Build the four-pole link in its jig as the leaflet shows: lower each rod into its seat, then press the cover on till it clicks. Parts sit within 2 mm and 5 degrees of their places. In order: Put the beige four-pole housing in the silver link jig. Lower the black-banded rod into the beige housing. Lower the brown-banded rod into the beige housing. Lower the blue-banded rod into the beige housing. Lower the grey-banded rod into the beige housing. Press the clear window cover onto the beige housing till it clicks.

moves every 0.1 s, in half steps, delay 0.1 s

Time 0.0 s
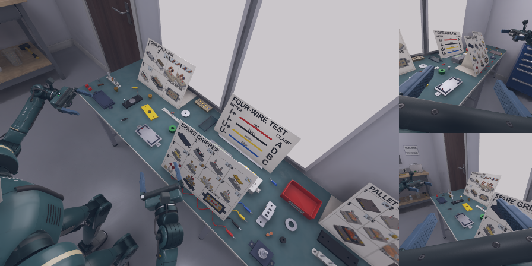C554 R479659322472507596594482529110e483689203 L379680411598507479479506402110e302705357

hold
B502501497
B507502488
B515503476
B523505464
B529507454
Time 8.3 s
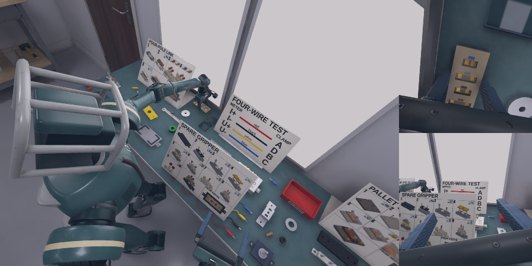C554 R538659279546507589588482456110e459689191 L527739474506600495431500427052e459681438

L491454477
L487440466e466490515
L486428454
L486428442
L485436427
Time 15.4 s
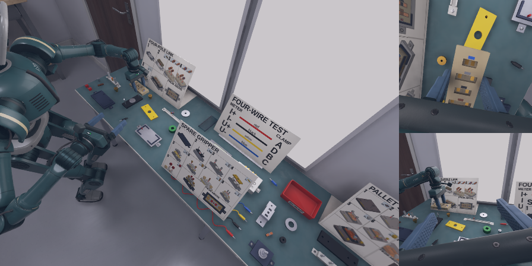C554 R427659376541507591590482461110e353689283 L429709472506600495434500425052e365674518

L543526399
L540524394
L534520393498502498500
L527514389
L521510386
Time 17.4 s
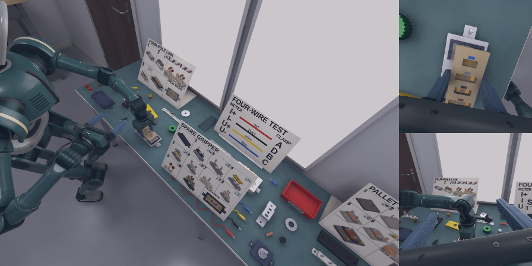C554 R427659376541507591590482461110e353689283 L448732410507600494432500427052e389680463

L507506506
hold
L500502502500498500500
L500500500
hold
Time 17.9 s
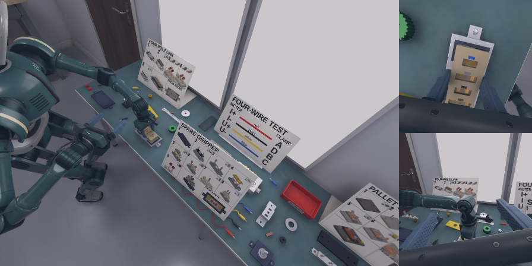C554 R427659376541507591590482461110e353689283 L449734411506600495432500426052e389680463

hold
L500500500496500501500
L500502500491500504500
L500506502
L500506500
L500506498
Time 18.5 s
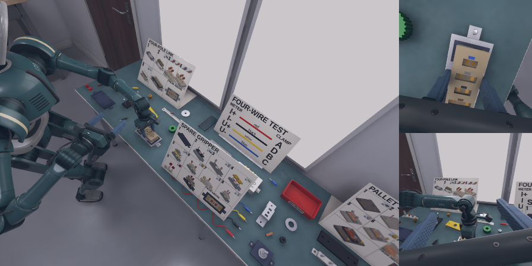C554 R427659376541507591590482461110e353689283 L449734411504599491433496426052e389681463

L500506498
L500506500
L500504500
L500502502
L499502504
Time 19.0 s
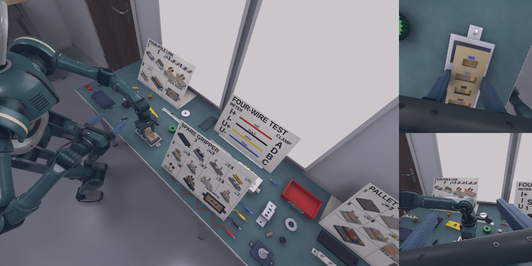C554 R427659376541507591590482461110e353689283 L449736411504599491433496426052e389681463

L499504504502500498500
L500504500507500497500
L500506498509500498500
L500506498
L500504498502500498500
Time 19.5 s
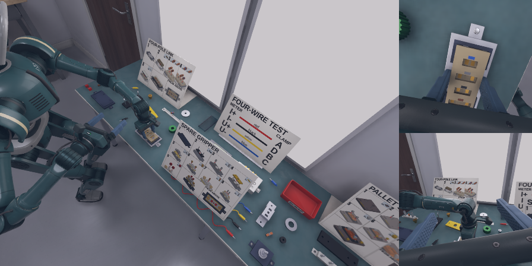C554 R427659376541507591590482461110e353689283 L449737411505600494433499426052e389681462

hold
hold
hold
L500502500498500500514
L500502500498500500512
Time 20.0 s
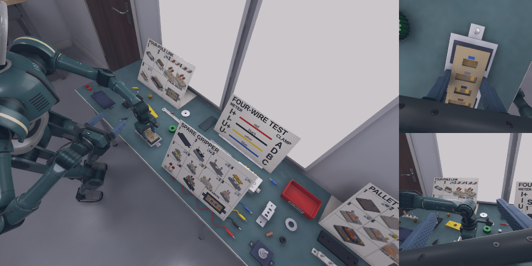C554 R427659376541507591590482461110e353689283 L449737411506600496433501426052e389681461

hold
hold
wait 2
L500488502
L499472506
L494454517
